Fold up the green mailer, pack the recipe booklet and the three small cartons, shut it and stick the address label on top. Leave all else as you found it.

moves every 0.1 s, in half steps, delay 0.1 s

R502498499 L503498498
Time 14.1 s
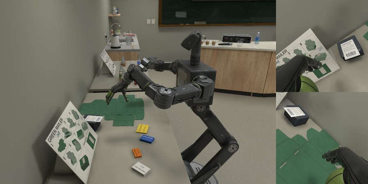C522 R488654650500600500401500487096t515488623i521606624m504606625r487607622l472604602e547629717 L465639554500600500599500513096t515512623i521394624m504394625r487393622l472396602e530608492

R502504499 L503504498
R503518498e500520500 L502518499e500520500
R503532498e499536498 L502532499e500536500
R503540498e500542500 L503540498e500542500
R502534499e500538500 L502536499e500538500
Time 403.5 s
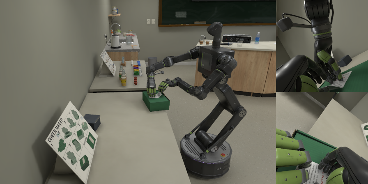C522 R531679672506600502497503400030t515524625i521568625m504568624r488570622l473572610e572629754 L545674680441562449547578541015t515468624i521438625m504439625r488438622l472436609e624667647

R504524507m500502502
hold
Ri500502501m500502503 Lt500499501
Rt500501499m500503503
hold
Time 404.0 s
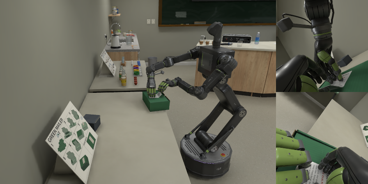C522 R531679672506600502497502400029t515524625i521568625m504568624r488570622l473572610e572629754 L545674680441562449547578541014t515468624i521438625m504439625r488438622l472436609e623667647

Rm501504503
R503524508503500498500i500503500
R503524508501500497500t500499501i500504501m501505504 L501500497501500494500
R503524508498502497500 L501502497504502488500t500501499
R505524508496502498500m500506504 L500502500505502485500
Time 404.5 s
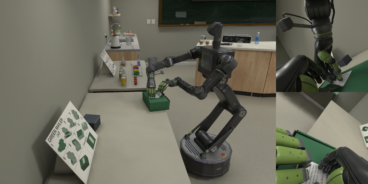C522 R531679672506600500497500400028t515525624i521569625m505567624r488570622l473572610e572630754 L545675680442563449548577541014t515467625i521438625m504439625r488438622l472436609e623667647

R505524508496500498500i500499500 L500502500504500483500
R504526507496500498500m499506503 L500500500504500483500
R504526507494500499500i500498499 L499500498505500485500
Rt500496500m499506502 L502500499502500489500
Rt500495501 L504498500502498492500
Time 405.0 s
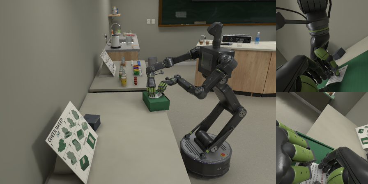C522 R531679673506600493496493400027t515527624i521570626m504569626r488570622l473572610e573632758 L546676680452573452560568543014t515468624i521438625m504439625r488438622l472436609e623666648

L507500500
Rt500494501 L507500500501500497500
Rt500493502
Rm500505501
Rt501492502
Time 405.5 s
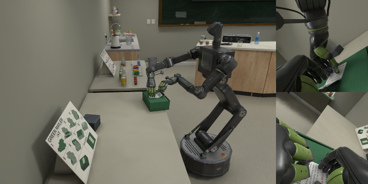C522 R531679673506600493496493400027t515527623i521569625m504570626r488570622l473572610e573632758 L547676681455576452563564544014t515468624i521438625m504439625r488438622l472436609e623666649

Rm500504501
Rt500491502
Rm499502500
Rt500490502m499501500
hold
Rt500490502m500498499
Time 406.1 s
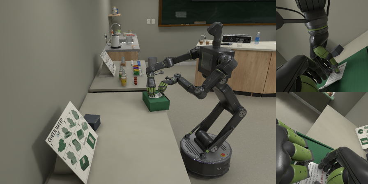C522 R531679672506600493496493400030t515526624i521569625m503573626r488570622l473572610e573632758 L547676680455576452563564544014t515468624i521438625m504439625r488438622l472436609e623666649

R505528504t500490502m501497499 L501500497
Rt500489502
hold
Rm500499500 L500498500
hold
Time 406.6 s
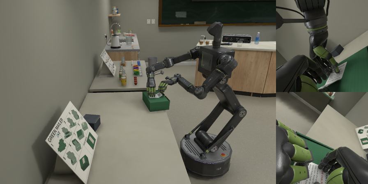C522 R531679672506600493496493400029t515525624i521569625m504570625r488570622l473572610e573632757 L547676680455576452562564544014t515468624i521438625m504439625r488438622l472436609e623666648

Rt500489501 L503498501
L506498501
L508498502
L510498501
Rt500489502 L510498501
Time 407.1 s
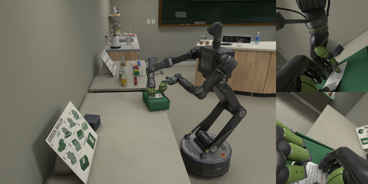C522 R531679672506600493496494400029t515525624i521569625m504569625r488570622l473572610e573632757 L548676681455576452562564544014t515468624i521438625m504439625r488438622l472436609e623666648

L508498502
Rt500488502 L508498502
L509498503
L509498503
L508498502
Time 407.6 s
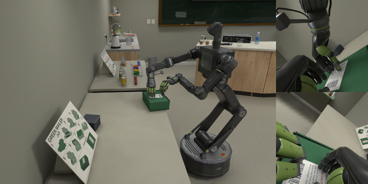C522 R531679672506600493496494400029t515525624i521569625m504569625r488570622l473572610e573632757 L550675681455576452562565544014t515468624i521438625m504439625r488438622l472436609e624667648

R504528507 L510500501e509508503
L510500501e513512506
L508498502e513512509
Rt500488501 L508498502e513512509
L508498502e513510509
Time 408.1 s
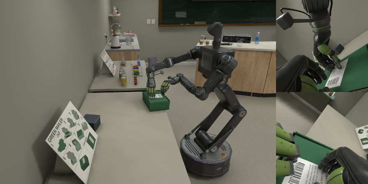C522 R531679672506600493496494400030t515525624i521569625m504569625r488570622l473572610e573632757 L553676682455576452563564544014t515468624i521438625m504439625r488438622l472436609e626669649

L509498503e513510509
L507498503e512508507
L503498501
Rt501488502
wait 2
R504524507 L512490485504504495500
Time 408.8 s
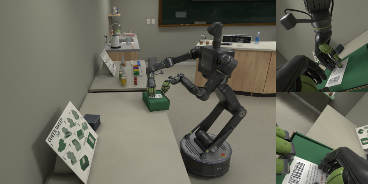C522 R531679672506600493496493400030t515524624i521569625m504569625r488570622l473572610e573632757 L554675682455576452562564544014t515468624i521438625m504439625r488438622l472436609e629672651

R504518507499500498500 L523482466506510491500
R506508506 L536472441509516485500
R506498506t501488501 L547464425511520481500e531500411
R503492505t501490501 L551466417515522479500e547502415
R502486503t500496500 L548472412515522479500e563506424
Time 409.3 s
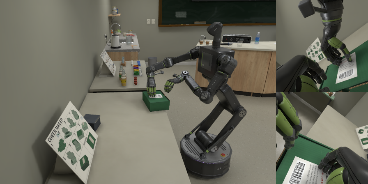C522 R531679672506600493496494400036t515518625i521569625m504569625r488570622l473572610e573632758 L561670671459584463574554540014t515468624i521438625m504439625r488438622l472436609e634672637

R504486502t499505500 L543482408515524479500e566494417
R507490500501500502500t499509499 L540492403515524479500e567480404
R519492500508496502500t500509499 L537498402515524479500e572468401
R532492498515492505500t500506499 L535500403515524479500e577456405
R547488498522490508500 L534500405515522479500
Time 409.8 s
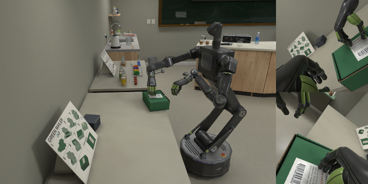C522 R533677673506600496497496400033t515521625i521569625m504569625r488570622l473572610e572631759 L572667645472595483591531527014t515468624i521438625m504439625r488438622l472436609e653669611

R557486499527488509500 L532498410515522479500
R550492501524490508500 L525496432511518484500
R540498503519492504500e497478488 L516496454508512490500
R523506502511494502500 L508498478504506495500
R508512502
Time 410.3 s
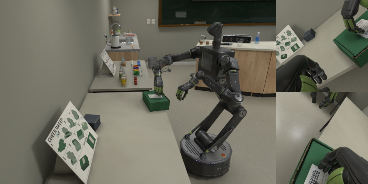C522 R545675673499598517506517402030t515524625i521569625m504569625r488570622l473572610e571625757 L580667624487599498598513512014t515468624i521438625m504439625r488438622l472436609e670656593

R502516503
R502516503
R501512502
R503506501
hold
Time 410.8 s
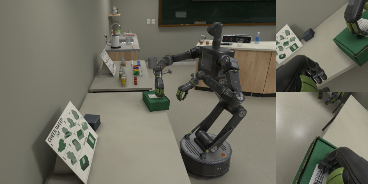C522 R546679673498598519507519402030t515524625i521569625m504569625r488570622l473572610e571626756 L580667623488599498599513511014t515468624i521438625m504439625r488438622l472436609e670655593

R502502503
Ri500501501
hold
Ri500502501m500502501
Rm500501500
L502498503
Ri500503500 L502498506
hold
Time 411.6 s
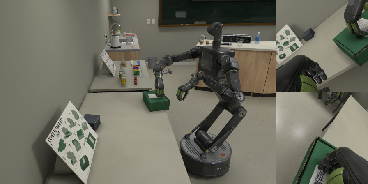C522 R546679672498598518507519402029t515524624i521568625m504569625r488570622l473572610e571626756 L580667623488599498599513511014t515468624i521438625m504439625r488438622l472436609e670655593

hold
Ri500503501
Ri500504501
hold
R500506504
hold
R500506507m500500501
R498508516
R497508525i500504501
R496508531
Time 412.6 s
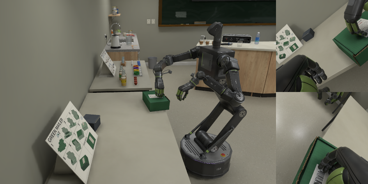C522 R546679673498598518507518402031t515524624i521570625m504569626r488570622l473572610e571626757 L580667623488599498599513511014t515468624i521438625m504439625r488438622l472436609e670656593

R496508534
R496508534i500498500m500500499
R496506534i500496500
R497506533
R496504531i500495500
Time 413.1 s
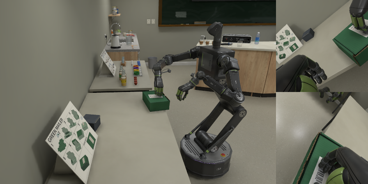C522 R545678680498598518507518402032t515524624i521573626m504569625r488570622l473572610e571627764 L580667624488599498599513511014t515468624i521438625m504439625r488438622l472436609e670656593

R496504531
R498504530i500497499
R499502524
R500502514
hold
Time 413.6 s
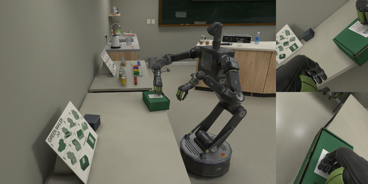C522 R544679686498598518507518402029t515524624i521568625m504569625r488570622l473572610e572627769 L580667624488599498599513511014t515468624i521438625m504439625r488438622l472436609e670656593

hold
R498502504i500501500
R492506505
R482508505m500501501
R473508503i500502501m500501501
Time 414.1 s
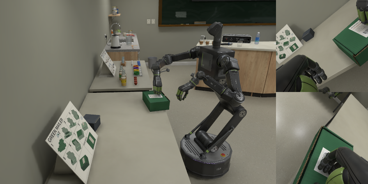C522 R543679687498598518507518402028t515524624i521567624m504568624r488570622l473572610e572627769 L580667623487599498599513511014t515468624i521438625m504439625r488438622l472436609e670655593

R468508502503502501500i500503501
R467508500i500504502m500503502
R472508497i500505502
R482510490i500506502m500504502
R491510482i500507501
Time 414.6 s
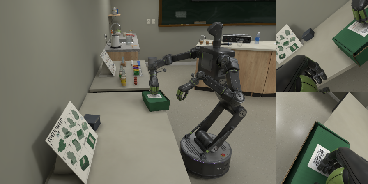C522 R535679685499598519507519402027t515524624i521565625m504567625r488570622l473572610e571627764 L580667623488599498599513511014t515468624i521438625m504439625r488438622l472436609e670656593

R499510477i500509501m499506502
R503510472i500511502
R507510470i500512502m499508503
R508512468i500513502m500509503
R508512468i500514502
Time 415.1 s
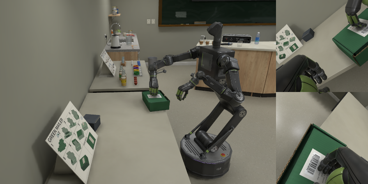C522 R535679678498598519506519402025t515524624i521564624m504566624r488570622l473572610e571626757 L580667624488599498599513511014t515468624i521438625m504439625r488438622l472436609e670656593

R506512472i500515503m500510504
R499512477i500515503m500511504
R489512483i500516503
R477514491m499511503 L500498500
R471514495i500515502
